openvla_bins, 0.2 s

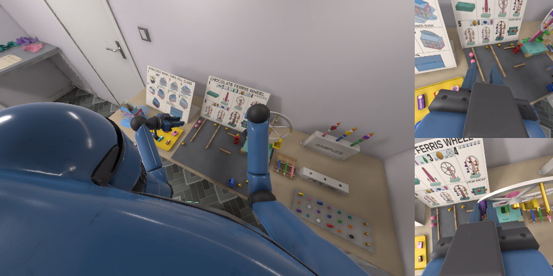R 247 -102 705, 30 -8 95, 89 38 -25, 16. L -156 -95 785, 67 -14 72, 61 66 -44, 33. Base. Camera 823, 0 -55 -84

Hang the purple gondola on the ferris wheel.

128 128 128 128 128 128 92 128 128 128 128 128 128 88 128 128 128
